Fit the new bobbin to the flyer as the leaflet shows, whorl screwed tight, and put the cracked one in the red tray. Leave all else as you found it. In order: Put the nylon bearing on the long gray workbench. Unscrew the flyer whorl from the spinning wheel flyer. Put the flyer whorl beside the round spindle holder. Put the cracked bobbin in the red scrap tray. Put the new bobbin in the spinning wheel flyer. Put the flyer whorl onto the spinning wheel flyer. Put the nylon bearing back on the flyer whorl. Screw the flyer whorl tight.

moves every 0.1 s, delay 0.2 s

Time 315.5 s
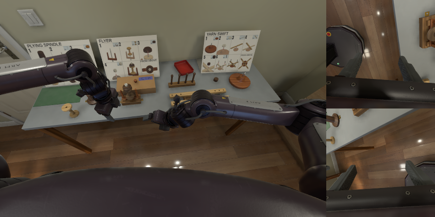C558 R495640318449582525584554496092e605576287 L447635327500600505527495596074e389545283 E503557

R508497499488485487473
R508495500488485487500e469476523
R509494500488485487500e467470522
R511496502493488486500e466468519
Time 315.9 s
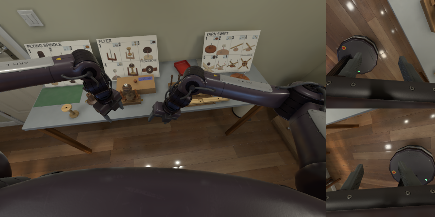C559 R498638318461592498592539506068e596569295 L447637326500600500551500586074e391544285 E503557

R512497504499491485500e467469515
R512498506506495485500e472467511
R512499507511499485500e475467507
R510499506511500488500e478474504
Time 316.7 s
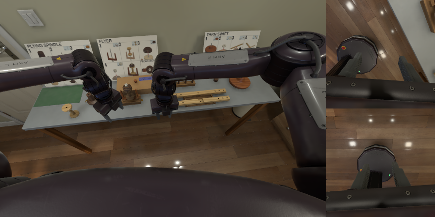C558 R506637323500600500598501520044e574544305 L447637327500600500551500586074e392544285 E503557

R501499499
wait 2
R501499498
R502499497 L500499499
hold
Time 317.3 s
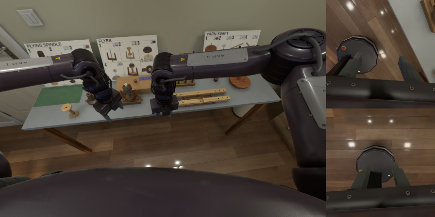C559 R506637323500600500598500521044e573543305 L447636326500600500551500586074e391544285 E503557

hold
hold
B501500501
B505499505
B512498512
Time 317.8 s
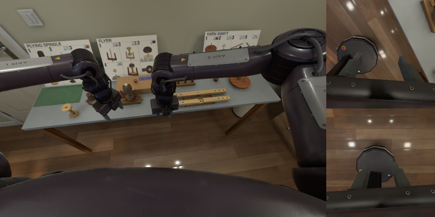C559 R506637322500600500598500521044e574543305 L447636326500600500551500586074e391544285 E503557

B519497519
B524497524
B530496529
B535495535
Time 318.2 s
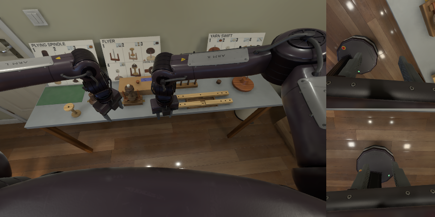C558 R507636323500600500598500520044e574543306 L447636327500600500551500586074e392544287 E503557

B539495539
B541495542
B544494545
B547494547
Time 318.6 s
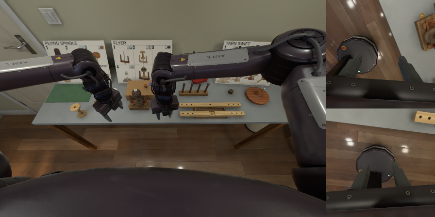C558 R506637323500600500598500521044e573543305 L447637327500600500551500586074e391544285 E503557

B548494548
B547494547
B546494546
B544495545
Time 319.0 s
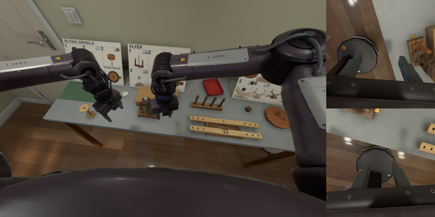C558 R506637323500600500598500521044e573543305 L447636327500600500551500586074e391544285 E503557

B541495542
B538495538
B534495534
B529496529
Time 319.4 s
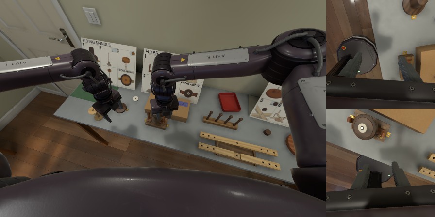C559 R506637322500600500598500521044e573542304 L447636326500600500551500586074e391544284 E503557

B523497523
B517497517
B510498511
B504499505
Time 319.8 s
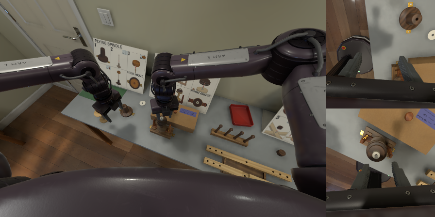C559 R506637322500600500598500521044e573542306 L447637326500600500551500586074e391544284 E503557

hold
hold
hold
hold
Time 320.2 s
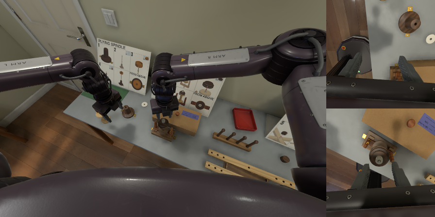C559 R506636322500600500598500521044e574542304 L447636326500600500551500586074e391544284 E503557

R501506500
R500512499
R499517499
R498519498500500500460
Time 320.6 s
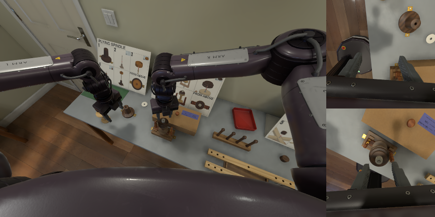C559 R506638323500600500598500520044e574543305 L447637327500600500551500586074e391544285 E503557

R499517499500500500460
R500513499500500500460
R501506499501500500463
hold
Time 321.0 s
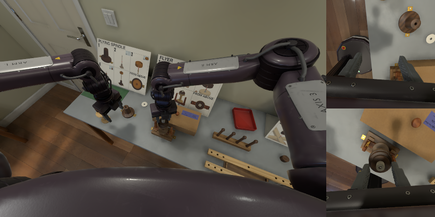C559 R506646323500600500598500521037e571548306 L447636326500600500551500586074e391544285 E503557

hold
hold
hold
hold
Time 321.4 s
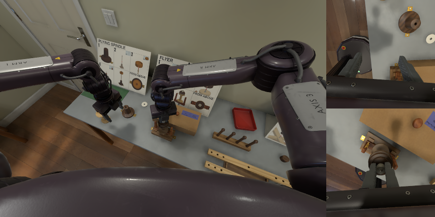C559 R506647323500600501598500521016e571549306 L447636326500600500551500586074e391544285 E503557

R501490499
R502480499 L502499499500501500500
R503475497 L509498498500505500500e506495507
R505477495500501500500 L518498497500509500500e513490513
R510490491499502500500e510493498 L530498498500513500500
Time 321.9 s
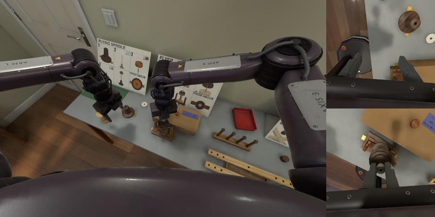C559 R506642323500600501598500520016e572547305 L448637326500600500552500585074e392544285 E503557

R517505487499503501500 L540499498500517500500e528490526
R523520482500504500500 L545500497500518500500e535487528
R528530478500505500500 L547501496500518500500
R530534476500506500500 L547502495500518500500
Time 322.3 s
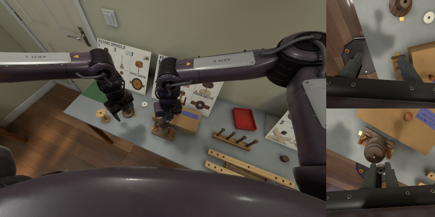C559 R511640319500600500599500517016e578544304 L462636326500600500570500572074e400540293 E503557

R531535476500506500500 L547503495501518500500
R531536475500506500500 L548502496500518500500
R531535475500506500500e524517489 L548501497500518500500
R531534476500506500500e527522485 L546502497500515500500
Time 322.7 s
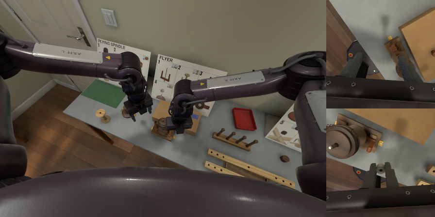C559 R524655308500600500600500508016e588552301 L482638324499600500587501550074e416537304 E503557

R531533476500505500500e530527480 L542504496500511500500
R529533477501505500500e529528476 L532508496500506499500
R526530480501505500500e525525476 L519513496
R519523484500504500500 L508520498
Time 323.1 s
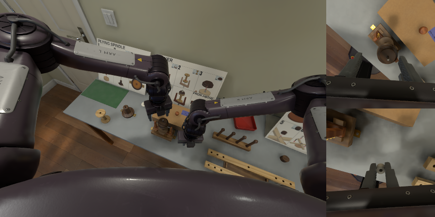C559 R536669299500600500600500500016e599562294 L499639323499600500595501532074e435538310 E503557

R512514490500503500500 L502523500501500500500
R505506495 L498521500
R501502498 L497517499
L498509499
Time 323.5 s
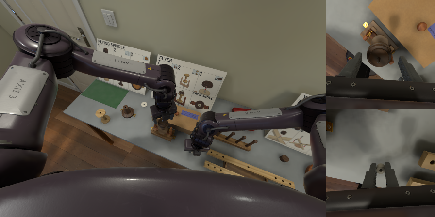C558 R545680292500600500600500494016e607570286 L505648323499600500595501530074e441544312 E503557

L499502499
hold
hold
hold
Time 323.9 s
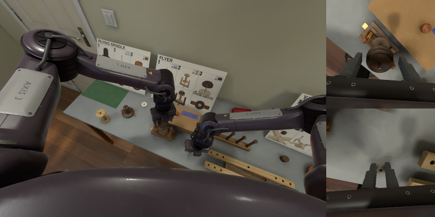C559 R545681292500600500600500494016e608570286 L505652323499600500595500530074e442546312 E503557

hold
R498499500 L498499500
hold
L498499499
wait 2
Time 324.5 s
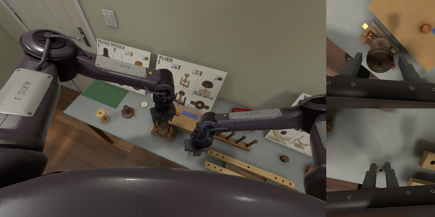C559 R545680292500600500600500494016e608570286 L504652323499600500595500530074e441546312 E503557

hold
R499491499 L500500498500499500472
R498482499 L500499497500497500500
R499478498 L500499497500485500500
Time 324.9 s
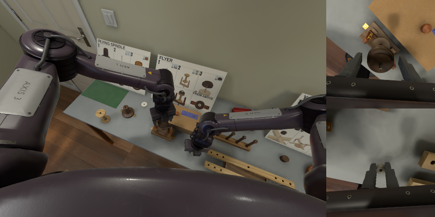C559 R545680292500600500600500494016e608570286 L504652323499600500595500530074e441546312 E503557

R500478497 L499499497500470500500
L499499498500456499500
R500500499 L499499499501447499500
R499515499 L500499500501443500500
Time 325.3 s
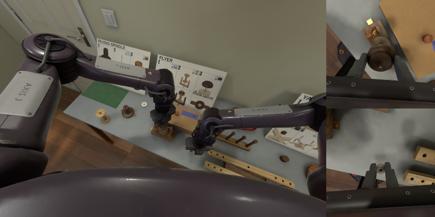C559 R545672292500600500600500494016e610567285 L504652322499600500585501552054e440548312 E503557

R499527498e493512503 L500500500500442500500
R500531498 L500500499500442499500e497508499
R500528499e495518497 L499499499501442499490e499501500
R500521499 L500499499501443500500e501500500
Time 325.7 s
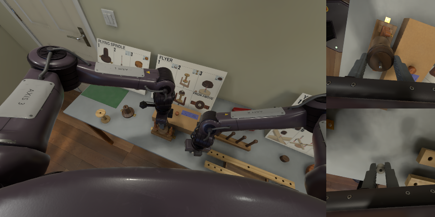C559 R545679291500600500600500494016e608569286 L505651322499600499506501600052e438555312 E503557

R500512499500500500527e500512494 L500499500501443500500e501501500
R500504499 L499499500501442500500e501500500
R500502499 L499499500501442500500e500500500
L499499499501442500500e502497501
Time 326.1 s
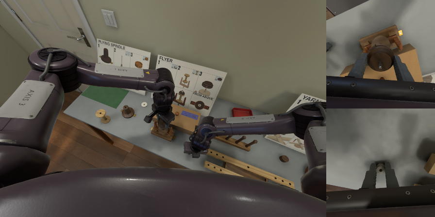C558 R545688292500600500600500494016e607576284 L505652322500600499427500568052e438556312 E503557

L500499499501442500500e503500501
L500499499501442501500e502499500
L500499499501443501500e503501500
L499499499500442500500e501499500
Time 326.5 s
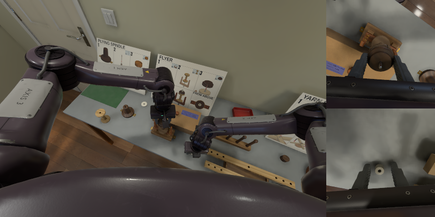C559 R545687292500600500600500494043e607576284 L505651322500600500401500486052e437555312 E503557

R499497498 L499499499500442500500e500501500
R500490498 L499499499500443500500e500499500
R501481499 L500498499501443500500e500501500
R502470502501499500500 L500498499501442500500e500499500
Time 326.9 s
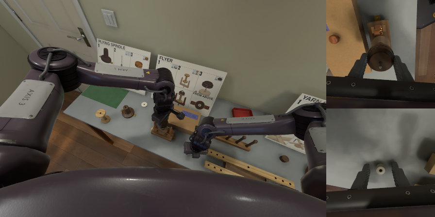C559 R545687291500600500600500494043e607576284 L505652322500600500448500415052e438555312 E503557

R504462505500498500500 L500499499500442500500e501501500
R510459511500496500500 L499499499500442499500e502497501
R516460517500494500500 L499499499501442499500
R518461520500493499500e513473493 L499498499501443500500e500502500
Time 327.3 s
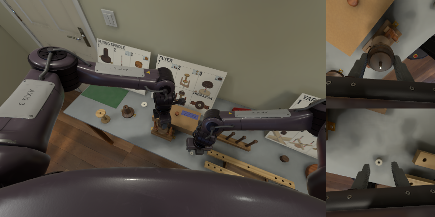C558 R547673293499600500600501496043e611570283 L505651323499600500534500406052e438555312 E503557

R518461521500492499500 L500499499500444500514e502500500
R518461520500492500500 L499500499500452499500
R517460519499493500500 L499499499500463499500
R515462519500493499500e505475496 L499498499500479500500
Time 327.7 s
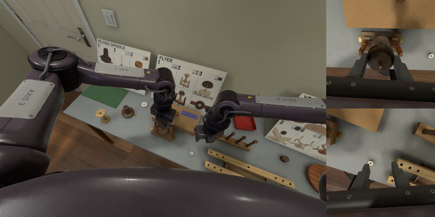C559 R555655302500600501600500508043e618558279 L505651322499600500593501464052e438555312 E503557

R513467519500494499500e501472499
R509475514500495500500e499476500
R505483508500496500500e498482501
R502491504
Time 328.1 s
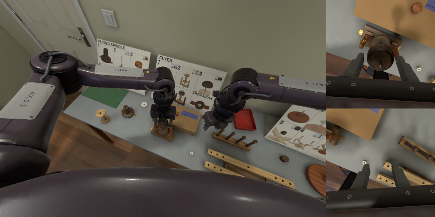C559 R562640311500600500598500517043e621548276 L505651322499600500599501489066e437558311 E503557

R500497501
hold
R499499499
L499499499501502500500
L499499499500515500500
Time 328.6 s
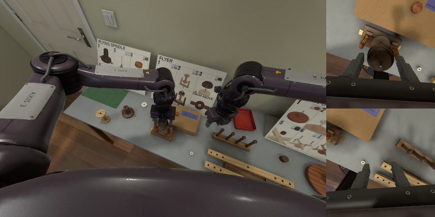C559 R563638313500600500598500520043e621544275 L505652322499600500599501489066e437558311 E503557

L499500499500530500500
L499500499500543500500e505489502
L499500499500553500500
L499499499500557500500
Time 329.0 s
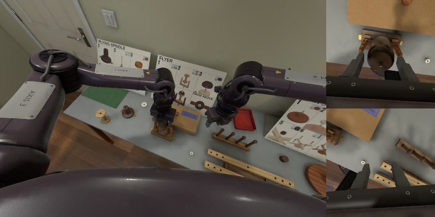C559 R563637313500600500598500520043e621544275 L505652322499600500591501458066e437557311 E503557

L499499498500558500500e507484501
L499499498500558500500
L499499499499558500500
L500499500499557500500e510484500
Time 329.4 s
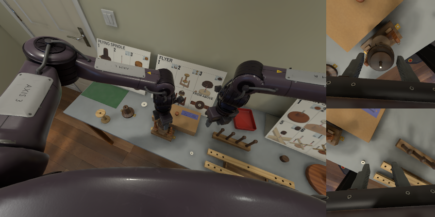C559 R563637313500600500598500520043e621544275 L505652322500600501526501403066e439550312 E503557

Re498498502 L500499500500557500500
L499499499500558500500
L499499499500558500500
L498499499500558500500e512483498
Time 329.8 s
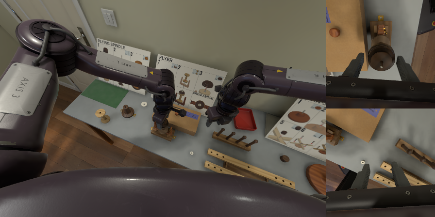C559 R563637313500600500598500520043e621543275 L505651322499600500442500419066e443542312 E503557

L499499498500558500500
L499499499500558500500e514483497
L499500498500557500500e508491498
L499499499499557500500e502498499
